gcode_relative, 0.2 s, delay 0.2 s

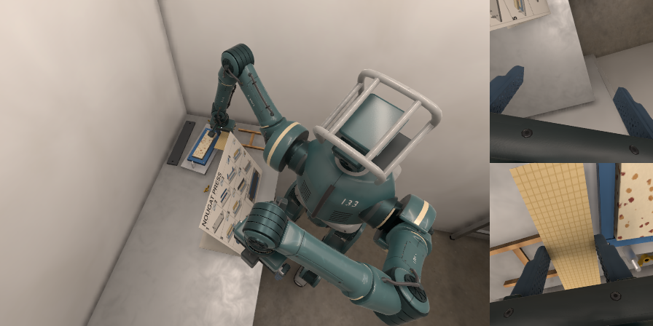R 7 -574 93, -17 -6 -98, 42 -91 -1, 55. L 415 -28 455, 0 0 -100, 0 100 0, 110. Base. Camera 549 47 1073, -41 -37 -83, -67 74 0

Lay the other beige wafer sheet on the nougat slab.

T1 G91 G1 X26.1 Y-18.1 Z-5.9 A0.0 B0.1 C-0.7 S52.6
